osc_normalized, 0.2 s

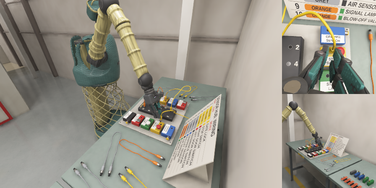R 654 -682 967, 35 -28 -89, -59 -81 2, 14. Base. Camera 675 -1313 1510, -16 84 -52, 99 16 -5

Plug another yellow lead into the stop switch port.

[0.002, -0.006, -0.052, 0.010, -0.001, -0.004, 1.00, 0.000, 0.000, 0.000]
